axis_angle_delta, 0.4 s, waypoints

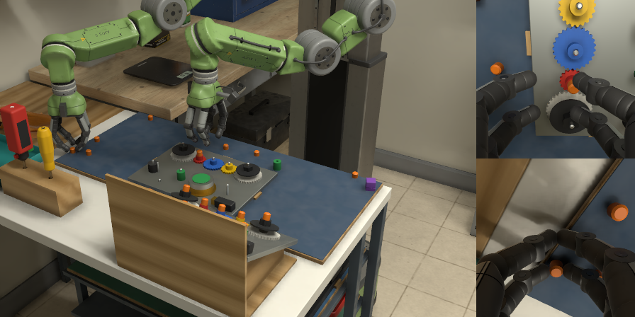R 657 -337 29, 0 0 -100, -67 75 0, 0, tips 18 -5 147, 18 8 147, -18 14 147, -18 -14 147. L 486 -17 86, 1 -1 -100, 99 11 1, 32, tips 18 23 146, 18 -25 146, -18 -23 146, -18 23 147. Base. Camera 1470 883 793, -67 -54 -50, -63 78 -1

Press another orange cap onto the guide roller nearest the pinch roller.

right position: 0.0 0.0 0.0; rotation: -0.77 -0.63 -0.08 0.1; thumb: 0.0 1.2 -0.6; index: 0.0 -1.6 -0.8; middle: 0.0 -1.7 -0.7; ring: 0.0 1.6 -0.7
left position: -3.0 7.0 -0.1; rotation: 0.56 0.80 -0.22 1.0; gripper: 3.1; thumb: 0.0 0.0 0.0; index: 0.0 0.2 0.0; ring: 0.0 -0.1 0.0
base: 0.0 0.0 0.0
